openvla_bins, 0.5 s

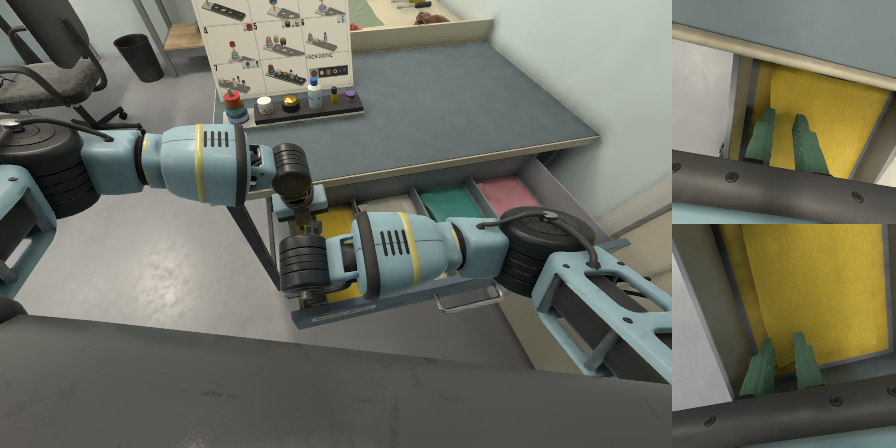R -36 134 539, 4 37 93, 98 -20 4, 20. L -71 -1 625, 5 45 89, 98 -22 5, 20. Base. Head 6 57. Camera 1243, 0 -54 -84

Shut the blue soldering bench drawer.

126 109 98 128 125 127 56 126 109 98 126 127 129 56 128 128 128 128 128
